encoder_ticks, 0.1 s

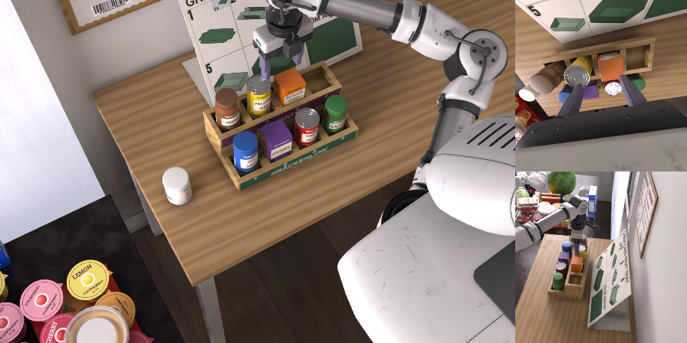R joints 63 109 -77 101 -68 98 46, 711 -70 1035, 0 0 -100, -7 -100 0, 66. Torso joints 586. Base. Camera 71 437 2067, 39 -27 -88, -57 -82 0
2759,3293,1170,3194,1270,3167,2569,66,586,0,0,2048

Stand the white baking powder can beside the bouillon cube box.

2714,3298,1175,3217,1279,3161,2565,67,586,0,0,2048
